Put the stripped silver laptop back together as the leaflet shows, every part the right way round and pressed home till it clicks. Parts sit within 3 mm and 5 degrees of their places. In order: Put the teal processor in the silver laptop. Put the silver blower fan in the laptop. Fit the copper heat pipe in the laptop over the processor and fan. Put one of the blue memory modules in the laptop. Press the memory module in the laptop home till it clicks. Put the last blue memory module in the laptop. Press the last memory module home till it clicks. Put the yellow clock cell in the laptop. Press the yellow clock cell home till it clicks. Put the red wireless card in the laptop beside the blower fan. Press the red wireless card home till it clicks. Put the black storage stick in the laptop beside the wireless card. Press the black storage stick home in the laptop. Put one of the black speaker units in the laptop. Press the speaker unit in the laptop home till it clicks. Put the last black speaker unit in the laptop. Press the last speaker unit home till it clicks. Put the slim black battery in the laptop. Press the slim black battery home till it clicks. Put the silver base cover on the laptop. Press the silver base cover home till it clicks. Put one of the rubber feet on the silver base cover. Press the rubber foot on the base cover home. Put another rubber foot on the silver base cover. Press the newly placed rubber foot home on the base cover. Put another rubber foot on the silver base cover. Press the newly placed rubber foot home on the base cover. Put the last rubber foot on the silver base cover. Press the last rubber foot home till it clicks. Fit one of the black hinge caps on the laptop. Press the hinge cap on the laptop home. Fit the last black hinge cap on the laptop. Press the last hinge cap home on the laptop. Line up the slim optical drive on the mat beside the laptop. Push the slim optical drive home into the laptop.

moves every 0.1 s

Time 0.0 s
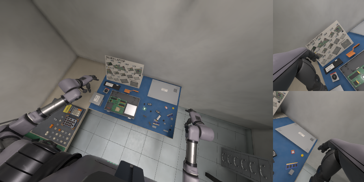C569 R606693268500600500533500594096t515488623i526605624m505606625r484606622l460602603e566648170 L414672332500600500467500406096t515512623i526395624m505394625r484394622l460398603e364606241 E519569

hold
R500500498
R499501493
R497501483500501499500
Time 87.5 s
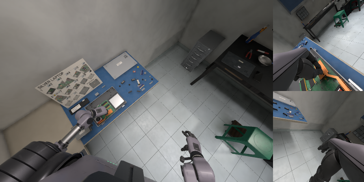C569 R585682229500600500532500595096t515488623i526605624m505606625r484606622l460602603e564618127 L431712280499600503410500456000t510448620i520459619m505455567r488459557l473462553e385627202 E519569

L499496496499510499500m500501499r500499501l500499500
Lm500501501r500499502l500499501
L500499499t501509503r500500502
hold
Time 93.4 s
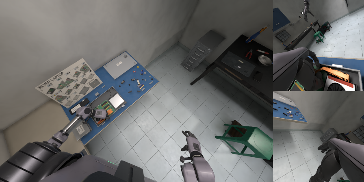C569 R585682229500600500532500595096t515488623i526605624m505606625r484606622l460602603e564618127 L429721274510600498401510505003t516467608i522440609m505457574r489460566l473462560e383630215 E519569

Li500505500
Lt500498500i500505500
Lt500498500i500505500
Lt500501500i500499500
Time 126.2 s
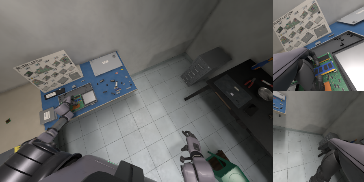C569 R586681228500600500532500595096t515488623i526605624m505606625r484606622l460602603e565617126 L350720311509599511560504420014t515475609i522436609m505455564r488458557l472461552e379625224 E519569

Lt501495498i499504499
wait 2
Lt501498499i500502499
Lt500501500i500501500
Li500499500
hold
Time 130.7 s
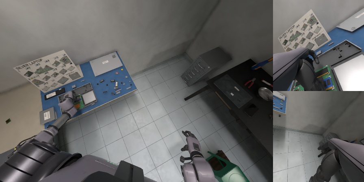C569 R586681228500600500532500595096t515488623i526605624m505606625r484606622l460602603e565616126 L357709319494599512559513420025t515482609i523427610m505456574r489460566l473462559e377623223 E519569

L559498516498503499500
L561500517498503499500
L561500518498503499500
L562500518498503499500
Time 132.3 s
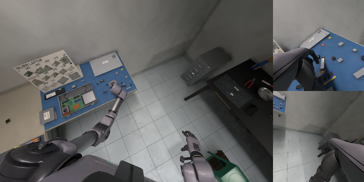C569 R586681228500600500532500595096t515488623i526605624m505606625r484606622l460602603e565617126 L454710346499600502546502411024t515481608i523427610m505456574r489460566l473462559e449648244 E519569

L508514502
hold
hold
hold
hold
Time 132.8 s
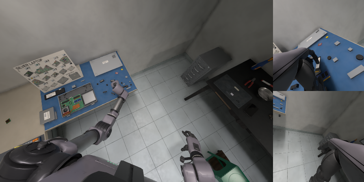C569 R586681228500600500532500595096t515488623i526605624m505606625r484606622l460602603e565617126 L456714347499600502546502411024t515481608i523427610m505456574r489460566l473462559e451647246 E519569

hold
hold
L499500501
hold
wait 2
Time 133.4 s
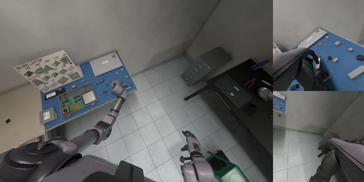C569 R586681228500600500532500595096t515488623i526605624m505606625r484606622l460602603e565617126 L456714347499600502546502411024t515481608i523427610m505456574r489460566l473462559e451647246 E519569

L501511499
L502522498500501500500
L501525498
L500520500
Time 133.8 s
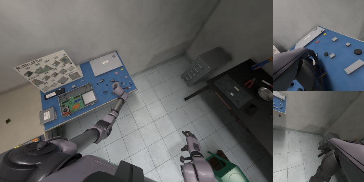C569 R586681228500600500532500595096t515488623i526605624m505606625r484606622l460602603e565617126 L456720346499600502545502411024t515481608i523427610m505456574r489460566l473462559e451647248 E519569

L500514501
L500510500
hold
L500502500
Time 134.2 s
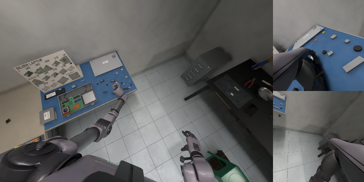C569 R586681228500600500532500595096t515488623i526605624m505606625r484606622l460602603e565617126 L456725347499600502545502411024t515481608i523427610m505456574r489460566l473462559e451646250 E519569

hold
Lt501500501
Lt501498501i500502500
Lt501494500i500505500
hold
Lt500495500i499505500
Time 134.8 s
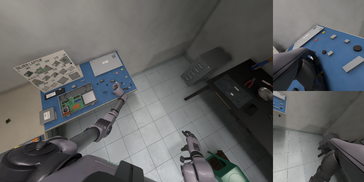C569 R586681228500600500532500595096t515488623i526605624m505606625r484606622l460602603e565617126 L456725347500600502545502411018t516477608i523431609m505456574r489460566l473462559e451646250 E519569

Li500505500
Li500505500
Lt500498500i500505500
Lt500500501i500501500
Lt500498500i500502499m500500499r500500499l500500499
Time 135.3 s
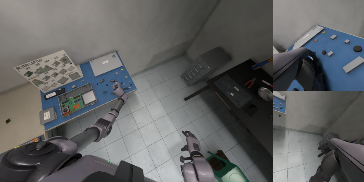C569 R586681228500600500532500595096t515488623i526605624m505606625r484606622l460602603e565617126 L456725347500600502545502411015t515476608i522436610m505456574r489460566l473462559e451646250 E519569

Lt501497499i500503498m500500497r500500497l500500497
Li500504498
L499499500t501496499i500506498m500500497r500500497l500500498
L499495500m500500497r500500497l500500498
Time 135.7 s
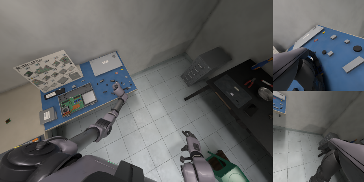C569 R586681228500600500532500595096t515488623i526605624m505606625r484606622l460602603e565617126 L456724347500600502545502411014t515475609i522436610m505456570r489460562l473462556e451646250 E519569

L499490500m500500497r500500497l500500498
L500486500t500496498m500500497r500500497l500500498
L501484500
L501483500m500500497r500499498l500499498
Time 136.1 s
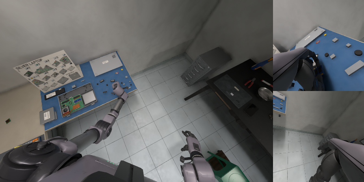C569 R586681228500600500532500595096t515488623i526605624m505606625r484606622l460602603e565617126 L456719346500600502545502411014t515475609i522436610m505456567r489460559l473462554e451647248 E519569

L500488500
hold
Lm500499499r500498499l500499499
hold
L500498500
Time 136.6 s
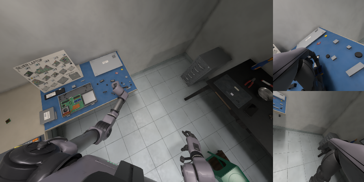C569 R586681228500600500532500595096t515488623i526605624m505606625r484606622l460602603e565617126 L456717346500600502545502411014t515475609i522436610m505455565r488458557l472461552e451647246 E519569

L497488500
L492479498
L477480495499499500500
L461486492
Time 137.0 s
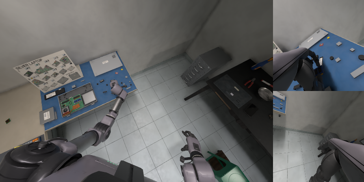C569 R586681228500600500532500595096t515488623i526605624m505606625r484606622l460602603e565617126 L452710346500600502545502411014t515475609i522436610m505455564r488457557l472460552e448648244 E519569

L446494489500499501500
L439498487
L436500485500498500500
L435500485500498500500
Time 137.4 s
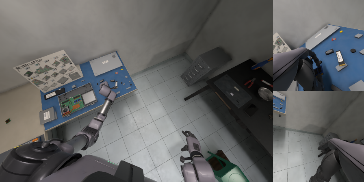C569 R586681228500600500532500595096t515488623i526605624m505606625r484606622l460602603e565616126 L428709340499600502547502412014t515475609i522436610m505455564r488457557l472460552e428649237 E519569

L436500486
L436500486500499501500
L435500486500498501500
L435500486
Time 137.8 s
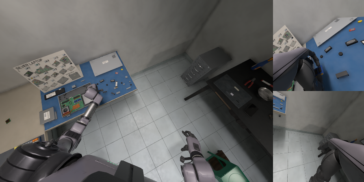C569 R586681228500600500532500595096t515488623i526605624m505606625r484606622l460602603e565616126 L401709334498600502549503413014t515475609i522436610m505455564r488457557l472460552e405643232 E519569

L436499486501499501500
L434500485501498501500
L435500485
L436501486500498500500
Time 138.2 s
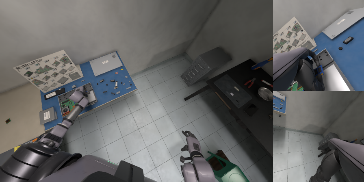C569 R586681228500600500532500595096t515488623i526605624m505606625r484606622l460602603e565616126 L378709329498600503550504414014t515475609i522436610m505455564r488457557l472460552e386631230 E519569

L442503488
L450508489
L467517493
L484522496t502496498
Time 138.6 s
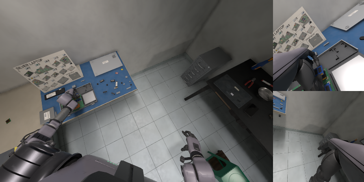C569 R586681228500600500532500595096t515488623i526605624m505606625r484606622l460602603e565616126 L354712324498600503551503414014t515475609i522436610m505455564r488457557l472460552e379625231 E519569

L497517499
L500507500
L499501500500499501500
hold
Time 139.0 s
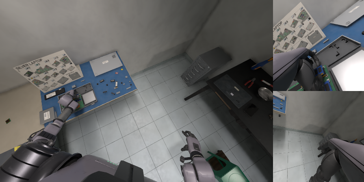C569 R586681228500600500532500595096t515488623i526605624m505606625r484606622l460602603e565617126 L353716324498600503552504414014t515475609i522436610m505455564r488457557l472460552e382628233 E519569

L501500500
L501501500
L500505500501499501500
L500509500501497501500
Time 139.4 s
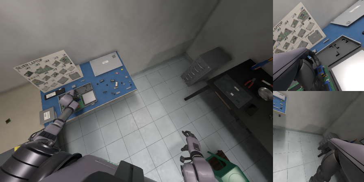C569 R586681228500600500532500595096t515488623i526605624m505606625r484606622l460602603e565617126 L353717324497600503552504415014t515475609i522436610m505455564r488457557l472460552e383629233 E519569

L501510499
L501507500
L500505500
L500504500
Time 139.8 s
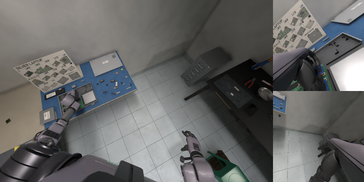C569 R586681228500600500532500595096t515488623i526605624m505606625r484606622l460602603e565617126 L353720324496600504554505416014t515475609i522436610m505455564r488457557l472460552e386631234 E519569

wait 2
Lt501497499i500504498
Lt500499500i500502500
Lt500501500i500499500
hold
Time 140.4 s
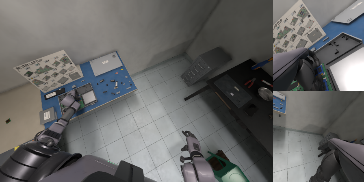C569 R586681228500600500532500595096t515488623i526605624m505606625r484606622l460602603e565617126 L353720324497600503554505416014t515475608i522436610m505455564r488457557l472460552e386631234 E519569

Lt500502500i500498500
Li500498500
Lt500504500i500497500
Lt500505501i500497500
